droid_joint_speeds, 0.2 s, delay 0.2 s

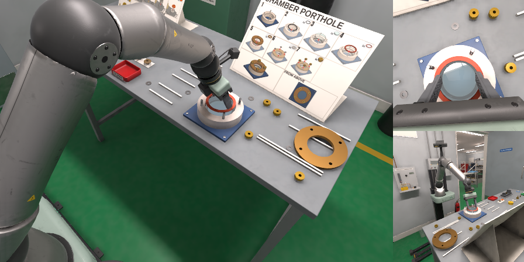R joints 10 37 18 91 -34 33 -137, 696 1 73, 41 -11 -91, -26 -97 0, 64. Torso joints 505. Base. Camera 174 -328 621, 50 41 -76, 66 -75 2

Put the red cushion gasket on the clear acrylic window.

[-0.02, 0.03, -0.03, 0.02, -0.03, -0.05, 0.03, 0.38, 0.000, 0.000, 0.000, 0.00]
